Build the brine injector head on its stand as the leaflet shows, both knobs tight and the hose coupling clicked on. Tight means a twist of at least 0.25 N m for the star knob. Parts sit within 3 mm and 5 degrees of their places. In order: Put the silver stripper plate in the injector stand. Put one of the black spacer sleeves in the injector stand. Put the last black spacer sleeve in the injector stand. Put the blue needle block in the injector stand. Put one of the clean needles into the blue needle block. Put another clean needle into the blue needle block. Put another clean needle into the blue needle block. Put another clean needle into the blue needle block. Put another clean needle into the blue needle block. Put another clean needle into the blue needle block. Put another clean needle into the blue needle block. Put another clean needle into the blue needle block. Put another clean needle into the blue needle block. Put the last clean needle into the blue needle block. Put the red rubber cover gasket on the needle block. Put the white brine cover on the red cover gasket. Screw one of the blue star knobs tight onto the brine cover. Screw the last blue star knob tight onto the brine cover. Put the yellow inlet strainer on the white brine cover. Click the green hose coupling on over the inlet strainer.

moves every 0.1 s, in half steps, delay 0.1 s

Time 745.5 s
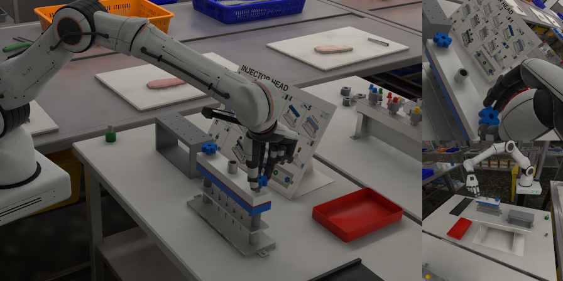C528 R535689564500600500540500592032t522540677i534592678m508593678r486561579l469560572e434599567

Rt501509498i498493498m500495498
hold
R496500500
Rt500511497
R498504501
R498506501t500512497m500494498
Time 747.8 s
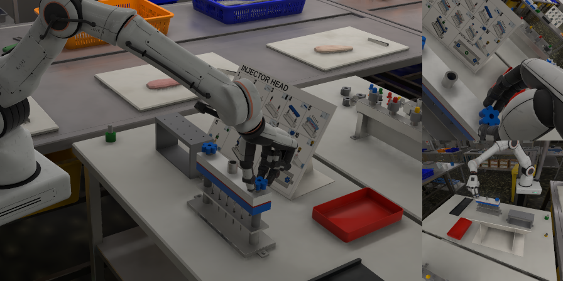C528 R535692565500600500569500573031t522540676i534592678m508593677r486561579l469560572e427592570

R497504499497536499500
R497504499500536500500
R497504499500536500500
R497504499497538499500
R497504499497538499500
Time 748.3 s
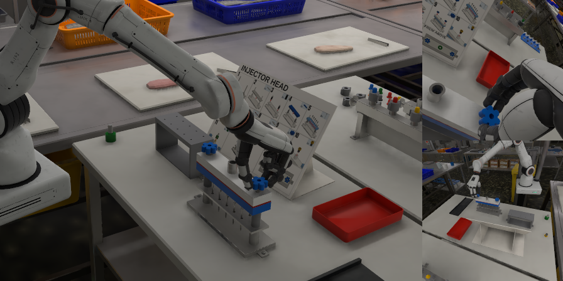C528 R535692565499600500589500545031t522540676i534592678m508593677r486561579l469560572e420586574

R497504499497536499500
R497504497498536501500
R497504497498536501500
R497504497498536501500t499514497i498491497m500493498
R497504497498536501500
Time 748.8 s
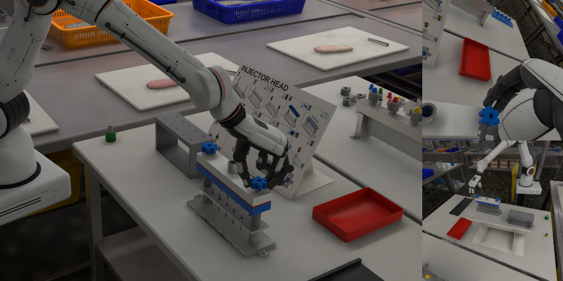C528 R535692565500600500599500512031t522540676i534592678m508593677r486561579l469560572e414582579

R497504497496536501500
R497504497496534501500
R497504497498534501500
R495504498498534501500
R495504498498532501500
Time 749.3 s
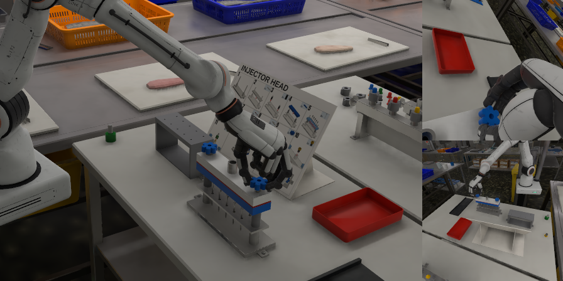C528 R535692565499600501598501478031t522539677i534592678m509593677r486561579l469560572e411581583

R495504498498534501500
R495504498498536501500
R494504496498538501500
R494504496498538501500
R494504496498538501500
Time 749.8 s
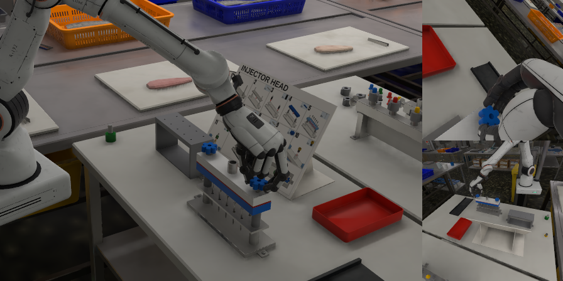C528 R535692565500600501585500448031t522540677i534592678m509593677r486561579l469560572e412581586

R495504498499536503500
R494504496499538503500
R495504498499538503500
R495504498498538501500
R495504498498538501500
